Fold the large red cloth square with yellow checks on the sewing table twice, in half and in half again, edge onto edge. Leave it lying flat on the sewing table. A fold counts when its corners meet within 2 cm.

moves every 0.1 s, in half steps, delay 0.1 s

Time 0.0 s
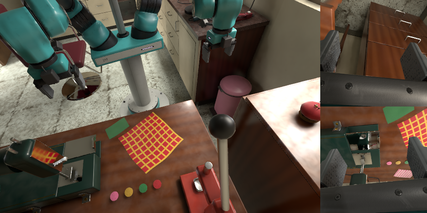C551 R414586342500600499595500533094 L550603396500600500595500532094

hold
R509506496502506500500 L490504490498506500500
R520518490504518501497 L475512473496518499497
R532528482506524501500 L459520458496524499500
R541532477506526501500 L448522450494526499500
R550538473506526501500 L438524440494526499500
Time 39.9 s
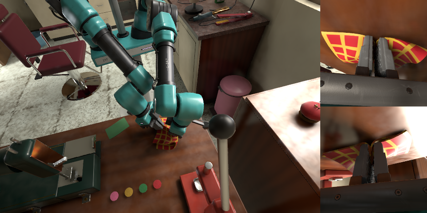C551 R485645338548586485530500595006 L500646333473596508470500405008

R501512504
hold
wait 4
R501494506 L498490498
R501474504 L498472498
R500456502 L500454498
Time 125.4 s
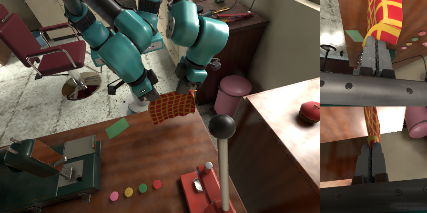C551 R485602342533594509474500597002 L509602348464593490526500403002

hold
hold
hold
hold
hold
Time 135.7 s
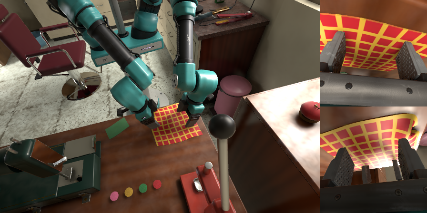C551 R482637341533594508478500598077 L513646349468594488534500406078

R511498486497488504500
hold
R500500498500500500500
hold
hold
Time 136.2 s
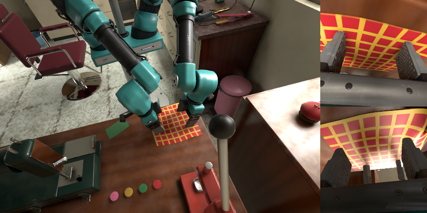C551 R483637339530595509471500596078 L513646349468594488534500406078

R503512507500502500500
R506524513500504500500
R509532518500506500500
R507532516500506500500
R504530511500504500500
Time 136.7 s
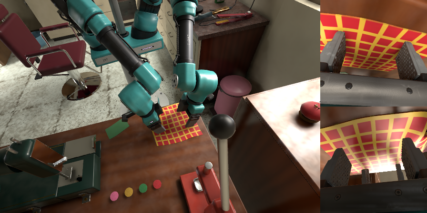C551 R485642341530595508474500597078 L513646349468594488534500406078

R501524504500504500500
R502518500
R502514500
hold
hold
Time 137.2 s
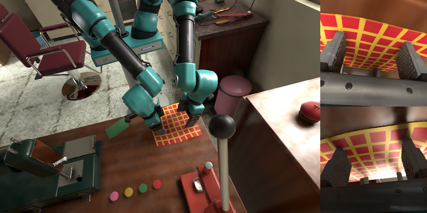C551 R485647342530595507477500597078 L513646349468594488534500406078

hold
R500510502502500500490 L500512502502500500490
R500510502502500500490 L500512502502500500490
R500510502502500500490 L498512502500500500490
R500508502502500500490 L498512502500500502490
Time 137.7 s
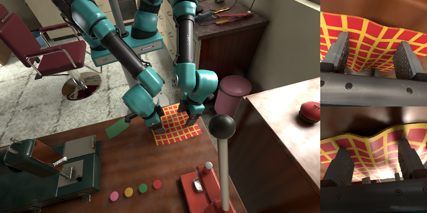C551 R485647342530595507477501597068 L513646349469594488535499406063

R500510502502500500490 L498512500502502502490
R502510502502500500490 L500512500502502500490
R502510502502500500490 L498512502500500500490
R499508504502500500490 L497512504500500502490
R499510504502500500490 L498512502502500502490
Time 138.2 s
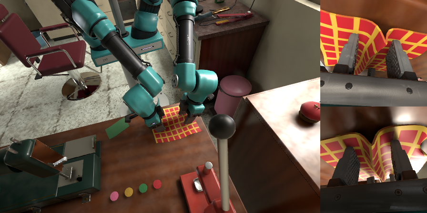C551 R485647342530595507477501597040 L513646350468594488534500406040

R500510502502500500490 L498512500502500500490
R500510502502500500490 L498512502500500500490
R500508502502500498490 L498510502500500502490
R502508502502500498490 L498510502502500502490
R500506502502500500490 L498510502502502500490
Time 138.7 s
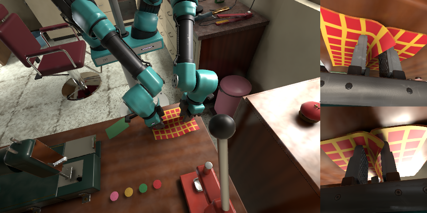C551 R485647342530595507477500597020 L513646349468594488535500406016

R500506502500500500490 L498508502500502500492
R500506502500500500494 L498508502500500502494
R500506502502500500494
hold
hold
